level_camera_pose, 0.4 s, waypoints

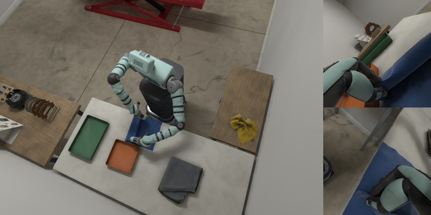R -325 1545 502, -26 95 17, 79 31 -53, 0, tips 13 24 104, 17 35 103, 3 35 104. L -405 1545 302, -34 94 6, 93 34 -15, 0, tips 12 -28 104, 18 -39 104, 3 -39 106. Base. Camera 1580, -9 93 36, 99 10 0
R419886376474595517579531447000t500500500i500500500m500500500 L399886325466594506593534485000t500500500i500500500m500500500 B500500500

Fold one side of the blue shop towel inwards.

R421886375474595517579531447045t499484501i501532503m499532501 L401886325466594506593534485048t500520500i500469500m500470500
